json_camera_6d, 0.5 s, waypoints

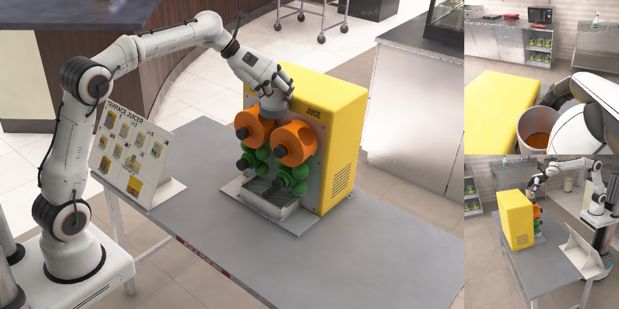R 137 -208 1494, 38 48 79, 72 38 -58, 79, tips 22 14 177, 34 113 178, 9 116 178, -15 61 79, -31 59 72. Base. Camera 1135, -1 -83 -56
{"arm": {"position": [0.137, -0.208, 1.494], "rotation": [0.581, -0.790, 0.197, 0.718, 0.382, -0.582], "gripper": 0.079, "thumb": [0.022, 0.014, 0.177], "index": [0.034, 0.113, 0.178], "middle": [0.009, 0.116, 0.178], "ring": [-0.015, 0.061, 0.079], "little": [-0.031, 0.059, 0.072]}, "base": [0.000, 0.000, 0.000]}

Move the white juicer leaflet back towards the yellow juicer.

{"arm": {"position": [0.137, -0.208, 1.494], "rotation": [0.580, -0.790, 0.197, 0.718, 0.382, -0.582], "gripper": 0.102, "thumb": [0.021, 0.005, 0.177], "index": [0.034, 0.128, 0.178], "middle": [0.009, 0.129, 0.178], "ring": [-0.015, 0.059, 0.085], "little": [-0.030, 0.057, 0.077]}, "base": [0.000, 0.000, 0.000]}
